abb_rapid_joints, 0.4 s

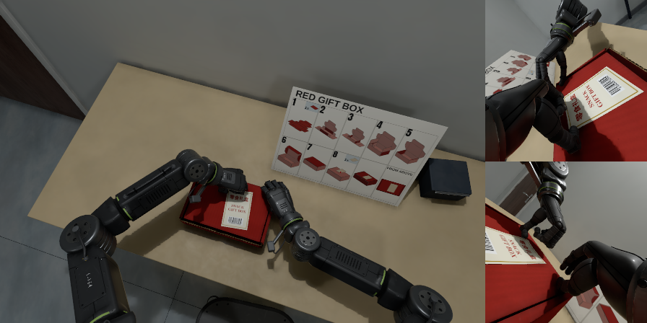R joints 49 34 -83 108 162 38 -102, 523 36 93, 49 36 -79, 64 47 61, 14, tips 13 27 102, 18 53 105, 3 53 105, -10 54 102, -23 55 92. L joints 56 45 -66 91 99 -57 -50, 511 121 83, 2 -12 -99, -14 98 -12, 12, tips 13 -7 93, 16 -27 65, 5 -37 62, -8 -34 56, -18 -33 50. Torso joints 709. Base. Camera 220 43 1027, 38 8 -92, 21 -98 0
T_ROB_R: MoveAbsJ [49.4,33.6,-82.7,107.8,162.2,37.9,-101.9], vmax, fine, tool0;
T_ROB_R: g_MoveTo 13.6;
T_ROB_R: Set_thumb [12.5,26.8,102.5];
T_ROB_R: Set_index [17.7,53.2,105.3];
T_ROB_R: Set_middle [3.2,52.8,105.5];
T_ROB_R: Set_ring [-10.2,53.8,102.1];
T_ROB_R: Set_little [-22.8,55.2,91.9];
T_ROB_L: MoveAbsJ [55.8,45.2,-66.4,91.4,98.6,-57.1,-50.4], vmax, fine, tool0;
T_ROB_L: g_MoveTo 12.3;
T_ROB_L: Set_thumb [13.0,-6.9,93.2];
T_ROB_L: Set_index [16.2,-27.0,65.4];
T_ROB_L: Set_middle [5.0,-36.7,62.1];
T_ROB_L: Set_ring [-8.4,-33.8,55.8];
T_ROB_L: Set_little [-18.2,-32.7,50.4];
Set_torso [708.8];
Set_base [0.0,0.0,0.0];

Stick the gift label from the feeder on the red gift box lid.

T_ROB_R: MoveAbsJ [48.4,32.9,-82.6,106.1,160.9,37.0,-101.3], vmax, fine, tool0;
T_ROB_R: g_MoveTo 40.1;
T_ROB_R: Set_thumb [14.7,0.8,105.4];
T_ROB_R: Set_index [17.7,52.6,105.3];
T_ROB_R: Set_ring [-10.2,53.1,102.2];
T_ROB_R: Set_little [-23.6,54.7,92.1];
T_ROB_L: MoveAbsJ [56.0,44.7,-66.4,91.1,98.7,-57.2,-50.3], vmax, fine, tool0;
T_ROB_L: g_MoveTo 12.0;
T_ROB_L: Set_thumb [14.0,-18.4,89.7];
T_ROB_L: Set_index [15.4,-55.8,89.1];
T_ROB_L: Set_middle [5.0,-37.0,62.9];
T_ROB_L: Set_ring [-8.4,-33.8,56.0];
T_ROB_L: Set_little [-17.7,-32.6,49.8];
Set_base [0.0,-0.1,0.0];
